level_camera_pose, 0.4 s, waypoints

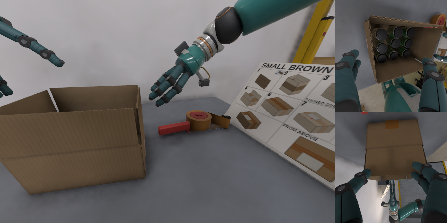R -31 91 310, -75 65 -14, 17 -1 -99, 85, tips 0 -52 146, 12 51 147, -12 51 147. L -312 41 268, 42 91 6, 90 -42 15, 126, tips 0 76 146, 12 -74 146, -12 -74 146. Base. Head 0 26. Camera 1072, 0 44 90, 100 0 0
R492523327425565486517499401085t500500500i500500500m500500500 L422510317542591506590458515126t500500500i500500500m500500500 B500500500 E500500

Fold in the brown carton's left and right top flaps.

R483527326426566486517498401086 L430519319t500500499
